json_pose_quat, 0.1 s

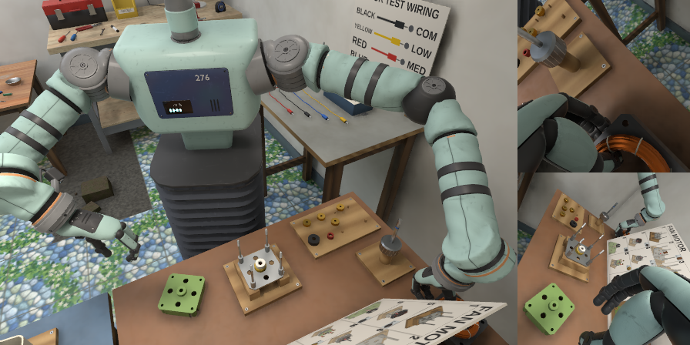R 457 -98 201, 0 0 -100, 9 100 0, 30, tips 13 18 104, 20 61 105, 5 61 105. L 502 493 42, 40 26 -88, 74 48 47, 14, tips 13 -28 103, 20 -53 105, 5 -54 105. Base. Camera 785 168 664, -75 -2 -66, 2 100 -5
{"right": {"position": [0.457, -0.098, 0.201], "rotation": [0.001, 0.044, 0.999, -0.002], "gripper": 0.030, "thumb": [0.013, 0.018, 0.104], "index": [0.020, 0.061, 0.105], "middle": [0.005, 0.061, 0.105]}, "left": {"position": [0.502, 0.493, 0.042], "rotation": [0.117, 0.463, 0.852, 0.214], "gripper": 0.014, "thumb": [0.013, -0.028, 0.103], "index": [0.020, -0.053, 0.105], "middle": [0.005, -0.054, 0.105]}, "base": [0.000, 0.000, 0.000]}

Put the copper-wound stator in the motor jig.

{"right": {"position": [0.456, -0.099, 0.202], "gripper": 0.031}, "left": {"position": [0.501, 0.491, 0.064], "rotation": [0.119, 0.463, 0.851, 0.216], "gripper": 0.001, "thumb": [0.014, -0.039, 0.100], "index": [0.019, -0.045, 0.103], "middle": [0.005, -0.047, 0.103]}}
